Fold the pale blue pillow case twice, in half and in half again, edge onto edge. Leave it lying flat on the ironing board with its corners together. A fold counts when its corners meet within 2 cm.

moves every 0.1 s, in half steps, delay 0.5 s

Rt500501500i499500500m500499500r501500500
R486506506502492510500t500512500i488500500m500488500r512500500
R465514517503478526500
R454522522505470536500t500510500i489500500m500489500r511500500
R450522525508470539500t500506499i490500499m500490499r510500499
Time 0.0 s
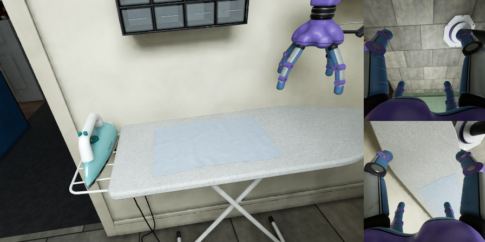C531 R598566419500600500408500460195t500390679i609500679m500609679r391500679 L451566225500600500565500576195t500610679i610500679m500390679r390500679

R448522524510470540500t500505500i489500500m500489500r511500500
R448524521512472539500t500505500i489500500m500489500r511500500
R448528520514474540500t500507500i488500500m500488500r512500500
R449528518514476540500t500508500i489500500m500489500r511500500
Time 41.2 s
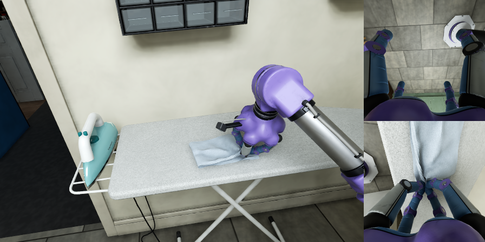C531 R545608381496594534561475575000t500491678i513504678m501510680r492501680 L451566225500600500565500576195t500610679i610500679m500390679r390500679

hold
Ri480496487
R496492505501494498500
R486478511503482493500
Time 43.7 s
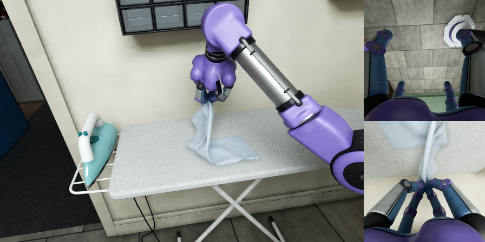C531 R516573410494588547424466555000t500491678i513504677m501510680r492501680 L451566225500600500565500576195t500610679i610500679m500390679r390500679

hold
Rt500515491
hold
hold
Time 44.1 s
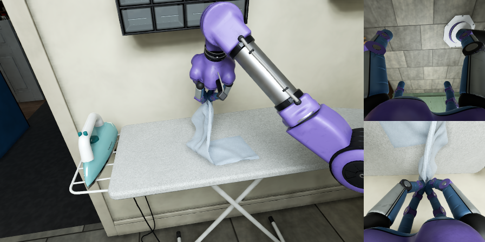C531 R516573410494588547424465555000t500491678i513504678m501510680r491501680 L451566225500600500565500576195t500610679i610500679m500390679r390500679

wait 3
R517502506499504502500
R537502511499510506500
R552504516500514509500
R557506516498516508500
R555508515498516508500
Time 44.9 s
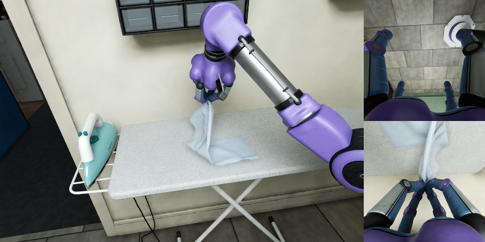C531 R516573410494588547424465555000t500490678i514504678m501510680r491501680 L451566225500600500565500576195t500610679i610500679m500390679r390500679

R552510512498516508500
R545508508498516508500
R537506507499514506500
R521504503
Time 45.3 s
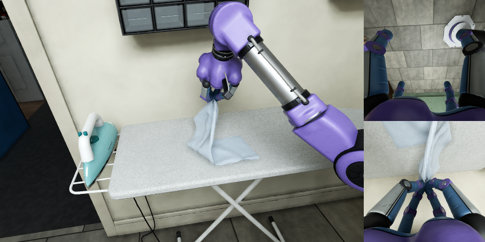C531 R522573412494588548429462559000t500490678i514504678m501510680r491501680 L451566225500600500565500576195t500610679i610500679m500390679r390500679

R506502501499502502500
hold
hold
hold
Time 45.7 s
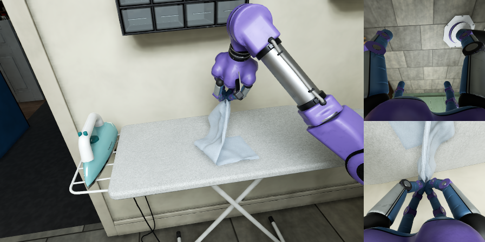C531 R533575414494588548439459567000t500490678i514504678m501510680r491501680 L451566225500600500565500576195t500610679i610500679m500390679r390500679

R500500500
hold
hold
R497498501503478488500
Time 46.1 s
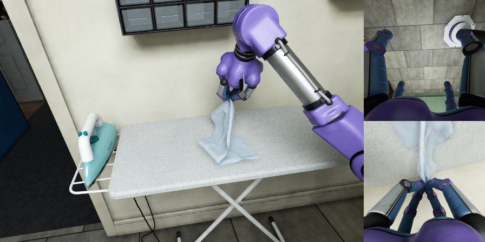C531 R535576415493588548442458570000t500490678i514504678m501510680r491501680 L451566225500600500565500576195t500610679i610500679m500390679r390500679

R496498500506454478500
R492498498506444474500t500517490i477496486m499473482r528499481
R492498498509444473500t500520487i473496481m499469477r532499476
R492496498509444473500t500523485i469496478m499464473r536499472
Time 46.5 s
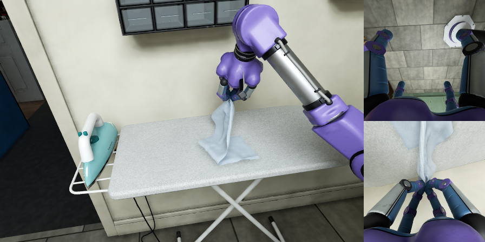C531 R535576415493588548442458570000t500490678i514504678m501510680r491501680 L451566225500600500565500576195t500610679i610500679m500390679r390500679

R495498497509444473500t500525482i465496474m499461469r540499468
R495498497509444473500t500528479i462496469m499457464r543499463
R493500497509444473500t500531476i459496465m499454459r547499458
R494498495510446474500
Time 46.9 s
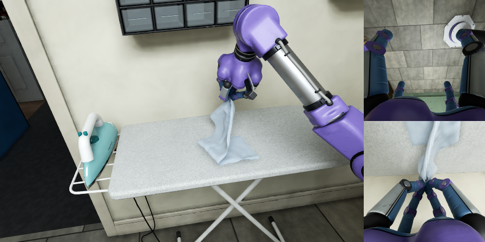C531 R534575415491587549418466546000t500491679i514504678m501510680r491501680 L451566225500600500565500576195t500610679i610500679m500390679r390500679

R495500496510446474500
R495500496510444474500
R495500497510448474500
R496500498506468483500
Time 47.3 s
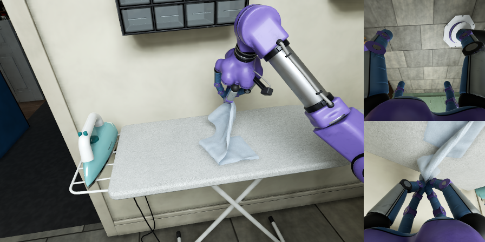C531 R533575415489586550403481512000t500491678i513504678m501510680r491501680 L451566225500600500565500576195t500610679i610500679m500390679r390500679

R499500497503488495500
Rt500528479i461496469m499456463r544499462
R500500500500500500500t500523484i468496477m499463471r537499471
Rt500518488i475496483m499470479r530499478
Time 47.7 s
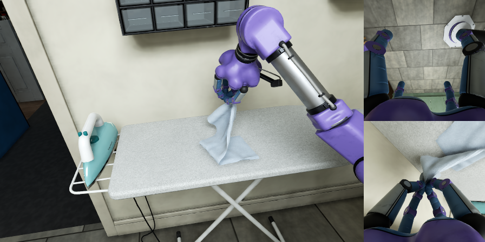C531 R532575414485585551406503466000t500491678i513504678m501510680r492501680 L451566225500600500565500576195t500610679i610500679m500390679r390500679

Rt500514491i480496487m499475483r525499483
hold
Rt500515491m499475484
hold
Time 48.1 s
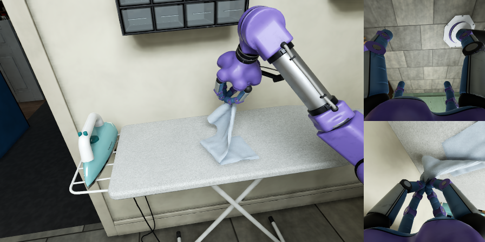C531 R531575413484584551410508457000t500491678i513504678m501510680r492501680 L452566225500600500565500576195t500610679i610500679m500390679r390500679

hold
hold
R483500494499512521500
R466498488498522546500
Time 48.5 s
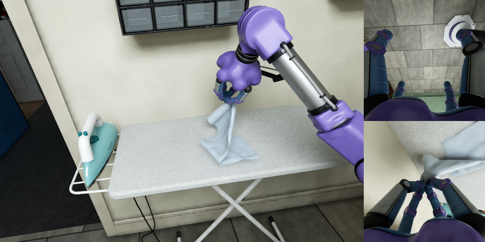C531 R531575413484585551410508457000t500490678i514504678m501510680r491500680 L451566225500600500565500576195t500610679i610500679m500390679r390500679

R457500484497526556500t500517490i477496486m499473482r528499481
R455500483496526558500t500520487i473496482m499469477r532499477
R454502485495528560500t500523485i469496478m499465473r536499472
R454504485496526558500t500526482i465496474m499461469r540499468
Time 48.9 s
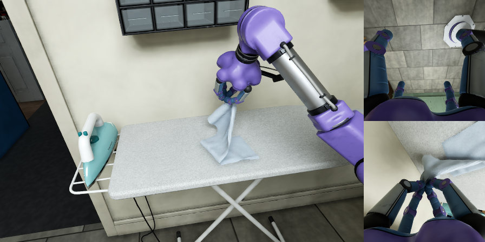C531 R531575413484585551410508458000t500490678i514504678m501510680r491501680 L451566225500600500565500576195t500610679i610500679m500390679r390500679

R454508485499524557500t500528479i462496470m499457464r544499463
R456510485500522555500t500531476i459496465m499454459r547499458
R460508485499520553500
R464508487500518547500
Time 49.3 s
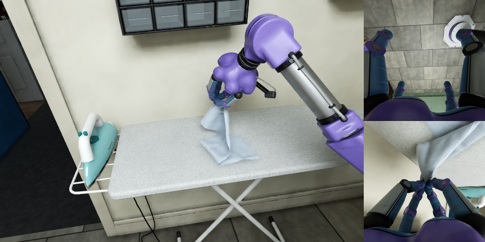C531 R521574410462575554408469477000t500491678i514504678m501510680r491501680 L451566225500600500565500576195t500610679i610500679m500390679r390500679

R477506493501512530500
R493504497501504512500
R500500500t500528479i461496469m499457463r544499462
Rt500523484i468496477m499463472r537499471
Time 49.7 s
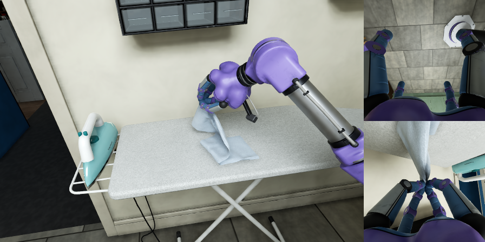C531 R511575407445556562425435493000t500491678i513504678m501509680r492501680 L451566225500600500565500576195t500610679i610500679m500390679r390500679

Rt500518488i475496483m499470479r530499478
Rt500515491i480496487m499475483r525499483
hold
Rt500515491m499475484
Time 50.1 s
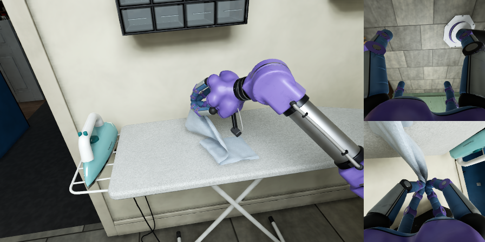C531 R507576406441546566437422498000t500491678i513504678m501509680r492501680 L451566225500600500565500576195t500610679i610500679m500390679r390500679

hold
hold
hold
hold
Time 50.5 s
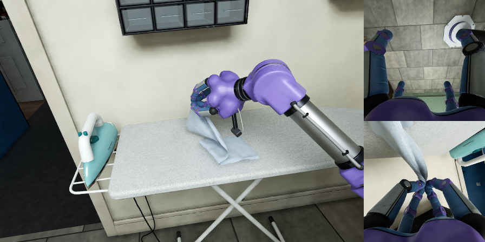C531 R507576406440546566437422498000t500490678i514504678m501510680r491501680 L451566225500600500565500576195t500610679i610500679m500390679r390500679

hold
hold
hold
R482496496496494489500
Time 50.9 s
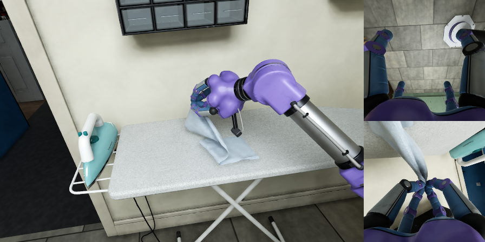C531 R507576406440546566437422498000t500490679i514504678m501510680r491501680 L451566225500600500565500576195t500610679i610500679m500390679r390500679

R461492488491486478500
R445488485488480470500t500517490i477496486m499473482r528499481
R442490481486476464500t500520487i473496482m499469477r532499477
R442494478486474464500t500523484i469496478m499465473r536499472
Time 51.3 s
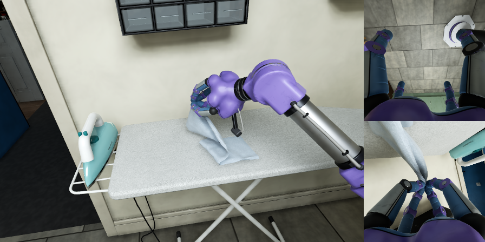C531 R507576406440546566437422498000t500490679i514504678m501510680r491501680 L451566225500600500565500576195t500610679i610500679m500390679r390500679

R441500476486474464500t500526482i465496474m499461469r540499468
R444510473485474466500t500525483i466496475m499462470r539499469
R447516472484472468500t500525482i466496474m499461469r540499468
R451522472483472470500t500528479i462496470m499458464r543499463
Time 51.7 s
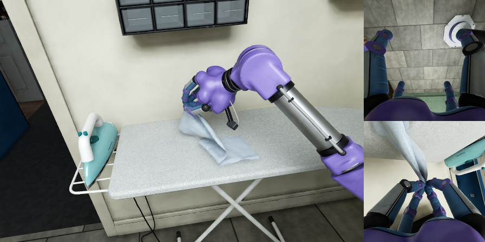C531 R497575403444562554423436494000t500490679i514504678m501510680r491501680 L452566225500600500565500576195t500610679i610500679m500390679r390500679

R457522475486474473500t500531476i459496465m499454459r547499458
R463520475486478478500
R468516478489482481500t500529479i461496469m499457463r544499462
R481508489494490490500t500529478i461496468m499456462r545499461
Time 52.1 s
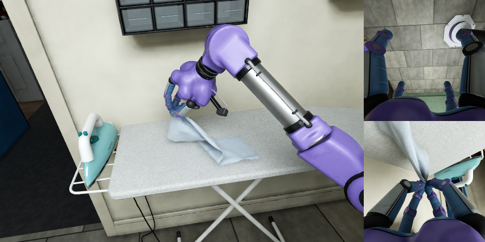C531 R485577397452580536412455483000t500491678i513504678m501509680r491501680 L451566225500600500565500576195t500610679i610500679m500390679r390500679

R493504497t500529479i461496469m499457463r544499462
Rt500524483i468496476m499463471r537499470
Rt500518488i475496483m499471479r530499478
Rt500515491i480496488m499476484r525499483
